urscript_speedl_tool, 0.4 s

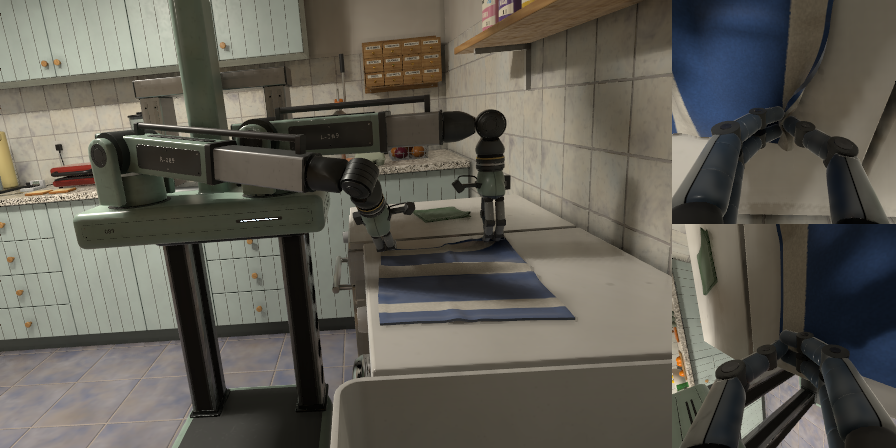R 91 303 1014, 24 72 66, 0 68 -74, 0, tips 0 -4 145, 12 4 146, -12 3 146. L 323 303 999, -1 100 0, 6 0 100, 0, tips 0 8 144, 12 -8 145, -12 -9 146. Camera 1194, -2 24 97, 100 9 0

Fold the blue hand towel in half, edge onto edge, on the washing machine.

speedl(in_tool([0.010, -0.058, -0.047, 0.06, 0.02, -0.01]), a=5) # right
rq_move(172) # right
set_thumb([0.000, -0.055, 0.001]) # right
set_index([0.000, 0.056, 0.000]) # right
set_middle([0.000, 0.057, 0.001]) # right
speedl(in_tool([-0.001, 0.019, -0.047, 0.00, 0.00, 0.00]), a=5) # left
rq_move(159) # left
set_thumb([0.000, 0.072, 0.009]) # left
set_index([0.000, -0.065, 0.007]) # left
set_middle([0.000, -0.066, 0.007]) # left
